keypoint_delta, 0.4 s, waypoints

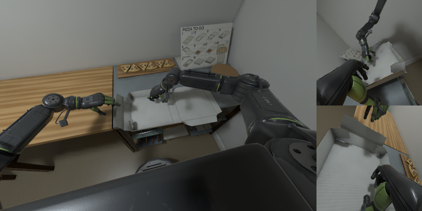R 3 563 399, 17 99 -4, -96 17 24, 30, tips 16 16 107, 16 78 108, 6 44 75, -10 40 66, -22 39 60. L -256 503 309, 41 90 16, -84 44 -33, 69, tips 16 1 124, 18 -100 125, 5 -66 117, -11 -49 105, -20 -39 86. Base. Head -13 56. Camera 1432, 0 83 55, 100 0 0

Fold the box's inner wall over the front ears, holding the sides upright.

R500500500504499499496501501t500500500i500500500m500500500r500500500l500500500 L500500500478512491523488509t499511499i503494500m500460509r499442516l492435516 B500500500 E501501
